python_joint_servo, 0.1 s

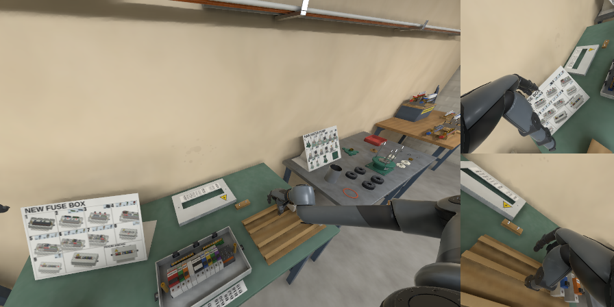R joints 37 84 -78 106 24 -25 73, 544 -355 964, 0 0 -100, 100 8 0, 36, tips 16 10 124, 27 82 126, 6 44 75, -13 40 67. L joints -21 73 49 122 91 -84 2, 430 465 1302, 0 0 -100, -97 26 0, 96, tips 17 13 122, 29 -106 123, 6 -107 125, -18 -107 121. Torso joints 834. Base. Head -14 34. Camera 136 -22 1607, 80 -20 -56, -25 -97 0
right.servo_j([0.644, 1.460, -1.366, 1.851, 0.417, -0.440, 1.274])
right.gripper.move(0.036)
right.move_thumb(0.016, 0.010, 0.124)
right.move_index(0.027, 0.082, 0.126)
right.move_middle(0.006, 0.044, 0.075)
right.move_ring(-0.013, 0.040, 0.067)
left.servo_j([-0.374, 1.277, 0.852, 2.132, 1.580, -1.467, 0.028])
left.gripper.move(0.096)
left.move_thumb(0.017, 0.013, 0.122)
left.move_index(0.029, -0.106, 0.123)
left.move_middle(0.006, -0.107, 0.125)
left.move_ring(-0.018, -0.107, 0.121)
torso.move(0.834)
base.move(0.000, 0.000, 0.000)
head.move(-0.250, 0.599)

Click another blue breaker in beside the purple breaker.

right.servo_j([0.713, 1.467, -1.428, 1.725, 0.580, -0.327, 1.129])
right.gripper.move(0.037)
right.move_thumb(0.016, 0.011, 0.124)
right.move_index(0.027, 0.083, 0.126)
right.move_middle(0.006, 0.044, 0.074)
right.move_ring(-0.013, 0.041, 0.066)
head.move(-0.251, 0.598)
